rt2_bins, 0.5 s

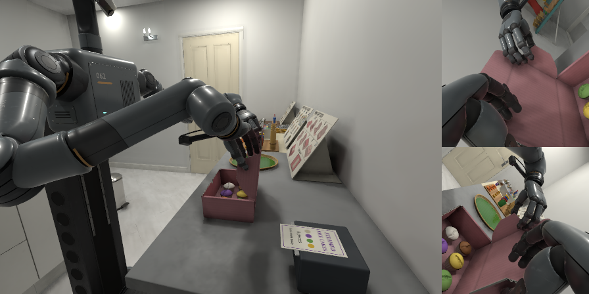R 579 -91 190, 33 32 -89, -2 94 34, 38, tips 16 18 124, 26 72 124, 6 74 124, -15 72 121. L 582 114 192, 43 -20 -88, -32 88 -35, 50, tips 16 -9 124, 26 -76 125, 6 -76 125, -13 -40 67. Base. Camera 638 -622 362, -23 94 -25, 97 23 -2

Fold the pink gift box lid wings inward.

0 125 145 131 133 132 162 150 127 116 130 129 131 129 128 129 128 128 131 128 124 108 129 123 131 93 255 129 100 122 127 139 125 128 139 125 128 128 125 128 128 128
